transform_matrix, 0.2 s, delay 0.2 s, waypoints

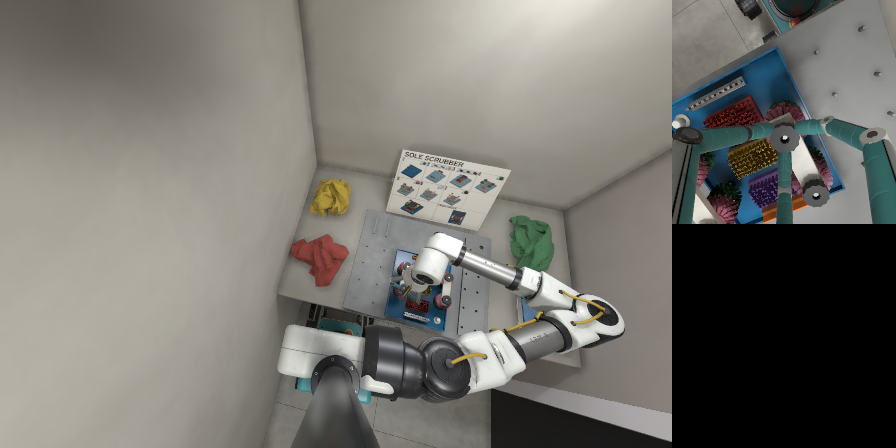R 263 -213 915, 0 0 -100, 89 46 0, 25, tips 0 -19 198, 18 9 198, -16 10 198. Base. Camera 45 0 1907, 40 7 -92, 16 -99 -1
matrix: -0.458 0.889 -0.003 0.263 0.889 0.458 0.000 -0.213 0.001 -0.003 -1.000 0.915; gripper: 0.025; thumb: 0.000 -0.019 0.198; index: 0.018 0.009 0.198; middle: -0.016 0.010 0.198
base: 0.000 0.000 0.000

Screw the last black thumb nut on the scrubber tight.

matrix: 0.545 0.839 0.003 0.264 0.839 -0.545 -0.001 -0.214 0.001 0.003 -1.000 0.915; gripper: 0.010; thumb: 0.000 -0.006 0.194; index: 0.000 0.001 0.192; middle: -0.001 0.000 0.192
